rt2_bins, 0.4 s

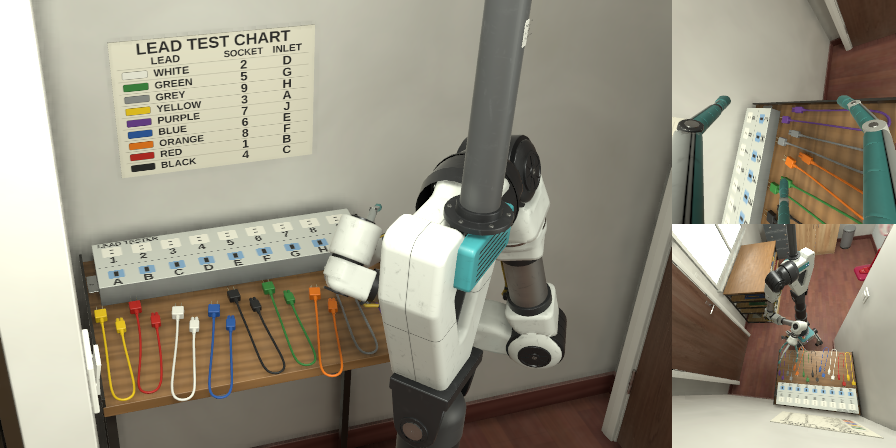R 339 -447 987, 25 -73 -64, -21 61 -77, 175, tips 0 -96 200, 83 48 200, -83 48 200. Base. Camera -365 977 2116, 40 -73 -56, -86 -50 3

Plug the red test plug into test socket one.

0 128 128 128 128 128 128 0 128 128 128 128 128 128 128 128 128 134 126 163
